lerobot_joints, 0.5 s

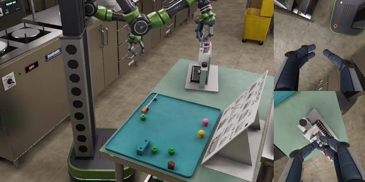R joints -12 24 96 -30 -98 -132, 610 -156 1168, -5 5 -100, -69 72 7, 0, tips 0 -8 145, 12 10 146, -12 -1 143. L joints 2 -27 109 0 -110 0, 250 227 910, 19 1 -98, -98 -4 -19, 20, tips 0 19 145, 12 -18 147, -12 -18 147. Torso joints 841. Base. Camera 288 -1719 1772, -2 86 -51, 100 2 0
{"right_j1.pos": -12.1, "right_j2.pos": 24.0, "right_j3.pos": 96.4, "right_j4.pos": -30.4, "right_j5.pos": -98.3, "right_j6.pos": -132.3, "right_grip.pos": 0, "right_thumb_x.pos": 0.0, "right_thumb_y.pos": -7.8, "right_thumb_z.pos": 145.0, "right_index_x.pos": 11.5, "right_index_y.pos": 9.8, "right_index_z.pos": 146.5, "right_middle_x.pos": -11.5, "right_middle_y.pos": -1.0, "right_middle_z.pos": 143.3, "left_j1.pos": 2.0, "left_j2.pos": -27.4, "left_j3.pos": 108.7, "left_j4.pos": 0.1, "left_j5.pos": -110.1, "left_j6.pos": 0.4, "left_grip.pos": 16, "left_thumb_x.pos": 0.0, "left_thumb_y.pos": 19.0, "left_thumb_z.pos": 145.3, "left_index_x.pos": 11.5, "left_index_y.pos": -18.4, "left_index_z.pos": 147.0, "left_middle_x.pos": -11.5, "left_middle_y.pos": -18.4, "left_middle_z.pos": 147.0, "t1.pos": 840.6, "forward.pos": 0.0, "left.pos": 0.0, "turn_left.pos": 0.0}

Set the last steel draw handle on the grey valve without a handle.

{"right_j1.pos": -12.0, "right_j2.pos": 23.9, "right_j3.pos": 96.3, "right_j4.pos": -30.3, "right_j5.pos": -98.1, "right_j6.pos": -132.2, "right_grip.pos": 0, "right_thumb_x.pos": 0.0, "right_thumb_y.pos": 6.0, "right_thumb_z.pos": 138.8, "right_index_x.pos": 11.5, "right_index_y.pos": -10.4, "right_index_z.pos": 136.1, "right_middle_x.pos": -11.5, "right_middle_y.pos": -6.9, "right_middle_z.pos": 140.3, "left_j1.pos": 2.0, "left_j2.pos": -27.4, "left_j3.pos": 108.7, "left_j4.pos": 0.1, "left_j5.pos": -110.1, "left_j6.pos": 0.4, "left_grip.pos": 17, "left_thumb_x.pos": 0.0, "left_thumb_y.pos": 19.2, "left_thumb_z.pos": 145.3, "left_index_x.pos": 11.5, "left_index_y.pos": -18.3, "left_index_z.pos": 147.0, "left_middle_x.pos": -11.5, "left_middle_y.pos": -18.3, "left_middle_z.pos": 147.0, "t1.pos": 840.5, "forward.pos": 0.0, "left.pos": 0.0, "turn_left.pos": 0.0}
